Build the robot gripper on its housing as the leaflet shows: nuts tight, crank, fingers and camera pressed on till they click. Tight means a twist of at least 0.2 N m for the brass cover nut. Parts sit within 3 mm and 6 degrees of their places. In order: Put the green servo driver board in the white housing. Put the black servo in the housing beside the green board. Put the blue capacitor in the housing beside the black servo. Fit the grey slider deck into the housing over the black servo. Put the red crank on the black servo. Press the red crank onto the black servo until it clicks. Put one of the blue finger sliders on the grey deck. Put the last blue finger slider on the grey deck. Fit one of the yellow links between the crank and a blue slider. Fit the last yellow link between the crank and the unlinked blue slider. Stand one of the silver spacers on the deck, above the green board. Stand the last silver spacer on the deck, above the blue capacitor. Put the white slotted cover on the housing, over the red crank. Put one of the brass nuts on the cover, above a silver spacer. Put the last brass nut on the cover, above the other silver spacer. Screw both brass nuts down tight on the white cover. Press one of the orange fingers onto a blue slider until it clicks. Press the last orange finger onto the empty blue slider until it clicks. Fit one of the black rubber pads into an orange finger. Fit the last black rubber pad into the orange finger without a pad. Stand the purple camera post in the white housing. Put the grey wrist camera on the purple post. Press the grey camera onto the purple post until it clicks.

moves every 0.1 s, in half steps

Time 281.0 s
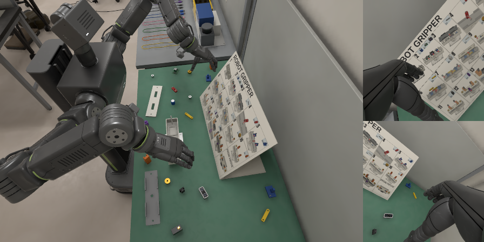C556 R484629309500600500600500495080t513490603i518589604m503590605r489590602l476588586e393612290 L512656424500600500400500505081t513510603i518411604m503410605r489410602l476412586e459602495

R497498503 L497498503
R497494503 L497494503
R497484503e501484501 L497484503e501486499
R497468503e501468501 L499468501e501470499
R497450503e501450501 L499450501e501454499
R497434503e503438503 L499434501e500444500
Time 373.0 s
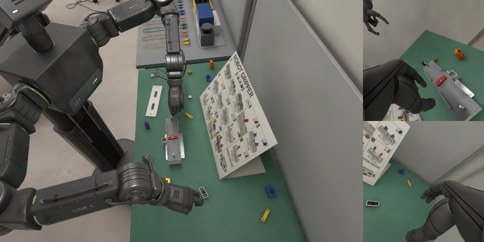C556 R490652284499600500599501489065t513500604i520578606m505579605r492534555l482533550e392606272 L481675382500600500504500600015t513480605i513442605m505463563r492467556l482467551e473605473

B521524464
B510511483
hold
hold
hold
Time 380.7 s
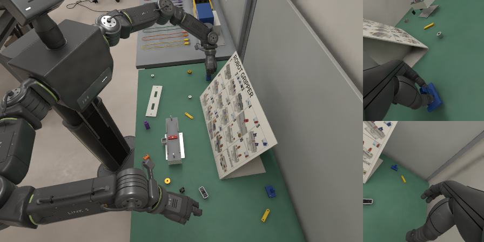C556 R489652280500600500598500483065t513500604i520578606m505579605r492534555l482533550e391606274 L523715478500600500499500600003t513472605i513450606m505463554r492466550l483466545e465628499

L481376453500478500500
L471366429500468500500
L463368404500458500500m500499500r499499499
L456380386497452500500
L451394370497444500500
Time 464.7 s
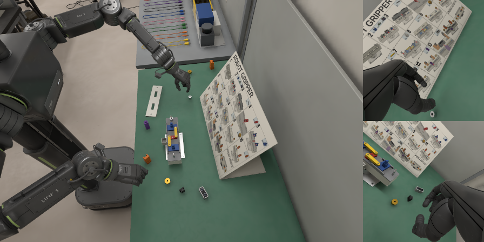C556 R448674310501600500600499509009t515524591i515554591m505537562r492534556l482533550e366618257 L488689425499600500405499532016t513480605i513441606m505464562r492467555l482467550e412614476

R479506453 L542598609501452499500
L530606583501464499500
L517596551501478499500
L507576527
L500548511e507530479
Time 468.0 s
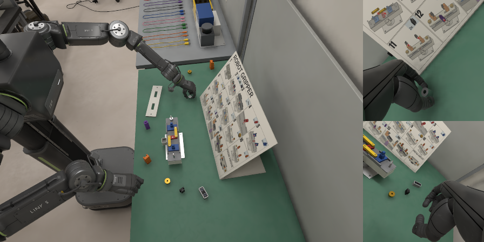C556 R444675302500600500600500509009t515524591i515554591m505537562r492534556l482533550e360620256 L495721441500600500400500505008t513476605i513446606m505464562r492467555l482467550e414636467

Lt500495500i501506500
Lt500495500i501507500
Lt500497499i500505498
Lt501492497i501509496m500500498r500499498l500500498
Lm500500497r500500497
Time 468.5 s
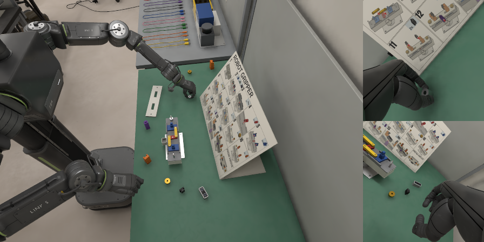C556 R444675302500600500600500509009t515524591i515554591m505537562r492534556l482533550e360620256 L495721441500600500400500505005t513474605i513450606m505464562r492467555l482467550e414636467

Lt501489497i502509498
Lt501490498m500500497r500500498l501500498
Lr500500498
hold
Lm500500497r500500498l500500498
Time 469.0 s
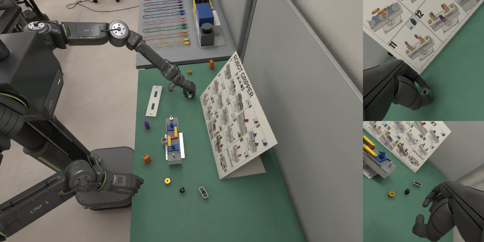C556 R444675302500600500600500509009t515524591i515554591m505537562r492534556l482533550e360620256 L495721441500600500400500505004t513473605i514450606m506463558r492467551l483467547e414636467

hold
L497496500
L497478497
L496454490
L491424472500504500500m500499499r500499499l500499499e503444520
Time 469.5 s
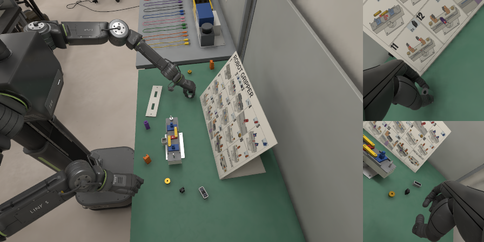C556 R444675302500600500600500509009t515524591i515554591m505537562r492534556l482533550e360620256 L495719440500600500400500505004t513473605i514450606m506463555r492467550l482467545e414634468

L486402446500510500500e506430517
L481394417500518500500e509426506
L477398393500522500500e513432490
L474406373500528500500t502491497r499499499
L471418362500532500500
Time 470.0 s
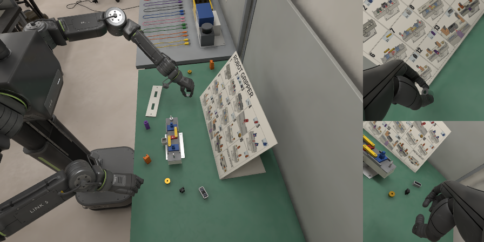C556 R444675302500600500600500509009t515524591i515554591m505537562r492534556l482533550e360619256 L493701425501600500401501515004t513473605i514450606m506462554r492465548l482466544e416622469

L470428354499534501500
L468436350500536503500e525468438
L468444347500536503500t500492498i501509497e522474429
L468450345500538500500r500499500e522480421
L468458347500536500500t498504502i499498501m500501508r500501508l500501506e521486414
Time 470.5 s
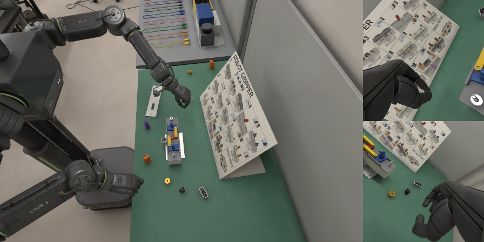C556 R444675302500600500600500509009t515524591i515554591m505537562r492534556l482533550e360619256 L487689397500600500407500537000t514467603i515457604m506462554r491465548l482466544e420615458

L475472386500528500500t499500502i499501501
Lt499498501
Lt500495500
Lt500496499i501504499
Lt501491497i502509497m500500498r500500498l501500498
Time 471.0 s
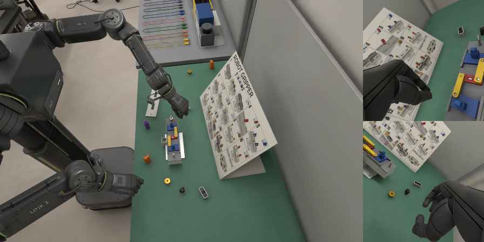C556 R444675302500600500600500509009t515524591i515554591m505537562r492534556l482533550e360620256 L485686383500600501412500548000t513466605i514457606m506463562r491466556l482467550e422614450

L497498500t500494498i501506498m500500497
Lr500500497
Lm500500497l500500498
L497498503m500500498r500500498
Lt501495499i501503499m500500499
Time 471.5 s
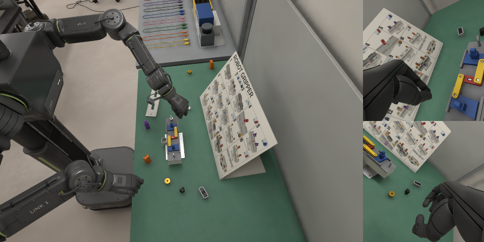C556 R444675302500600500600500509009t515524591i515554591m505537562r492534556l482533550e360620256 L485686382500600500412500548000t512467605i514458605m506463558r492466552l482467547e422614450

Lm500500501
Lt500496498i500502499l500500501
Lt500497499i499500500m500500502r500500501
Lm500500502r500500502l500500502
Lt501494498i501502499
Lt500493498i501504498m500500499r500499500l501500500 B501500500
